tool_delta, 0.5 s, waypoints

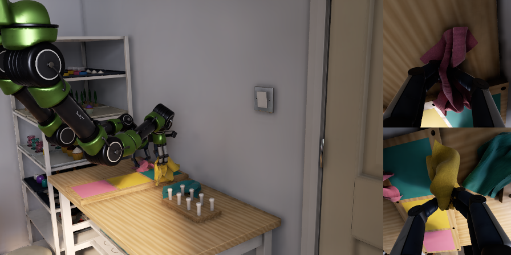R -148 497 1591, 5 100 4, 49 1 -87, 0, tips 0 -5 145, 12 6 146, -12 5 147. L -272 586 1832, 0 100 0, 99 0 16, 0, tips 0 8 144, 12 -6 146, -12 -5 146. Base. Camera 1383, -1 21 98, 100 3 0

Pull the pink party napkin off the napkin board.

R501499507t500531478i500475485m500475485 L503498501500500500500t500469479i500525485m500525486 B500500500
